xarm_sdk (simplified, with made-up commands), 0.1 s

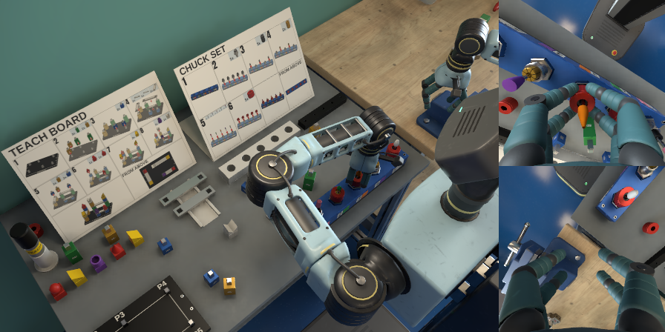R 309 -402 191, 0 0 -100, 78 63 0, 44, tips 18 -30 131, 19 30 131, -19 30 131, -19 -30 131. L 316 -112 87, 0 -1 -100, -50 87 -1, 8, tips 19 12 129, 19 -12 129, -19 -14 129, -19 15 130. Base. Camera -25 554 1119, 44 -37 -82, -64 -77 0
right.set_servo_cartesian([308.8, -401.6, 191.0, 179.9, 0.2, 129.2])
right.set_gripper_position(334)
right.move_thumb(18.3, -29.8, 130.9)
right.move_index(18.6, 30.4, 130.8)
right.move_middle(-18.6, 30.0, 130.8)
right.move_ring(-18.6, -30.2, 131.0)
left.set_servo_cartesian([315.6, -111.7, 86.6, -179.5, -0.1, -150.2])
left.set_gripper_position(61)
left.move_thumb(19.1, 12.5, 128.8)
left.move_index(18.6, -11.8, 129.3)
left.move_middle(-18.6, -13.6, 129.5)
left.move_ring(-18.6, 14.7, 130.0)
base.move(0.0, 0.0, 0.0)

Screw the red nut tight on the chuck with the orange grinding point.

right.set_servo_cartesian([308.4, -401.5, 191.1, 179.9, 0.2, 129.2])
right.set_gripper_position(335)
right.move_thumb(18.2, -30.5, 131.0)
right.move_index(18.6, 30.5, 130.6)
right.move_middle(-18.6, 29.7, 130.8)
right.move_ring(-18.6, -30.4, 131.0)
left.set_servo_cartesian([315.1, -111.4, 87.1, -179.7, 0.1, -176.5])
left.set_gripper_position(0)
left.move_thumb(18.2, 0.7, 123.3)
left.move_index(18.6, 9.8, 118.0)
left.move_middle(-18.6, 7.0, 119.4)
left.move_ring(-18.6, -9.8, 117.5)
base.move(0.0, 0.2, 0.0)
